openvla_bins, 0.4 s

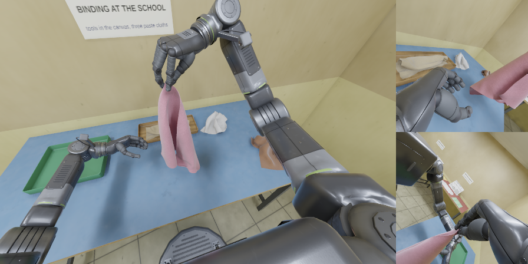R -79 -120 348, -46 75 48, -59 15 -79, 0, tips 11 43 125, 22 46 124, 3 52 126, -12 47 122, -28 50 110. L -253 82 606, 90 44 5, -30 69 -66, 45, tips 15 -17 124, 21 -77 125, 4 -77 125, -13 -78 121, -27 -79 110. Base. Camera 663, 0 -69 -73

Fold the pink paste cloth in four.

129 129 127 128 120 118 0 128 128 128 128 128 128 128 128 128 128 128 128 128 128 128 129 129 128 128 131 130 121 128 128 128 128 128 128 128 128 128 128 128 128 128 128 128 128 128 128
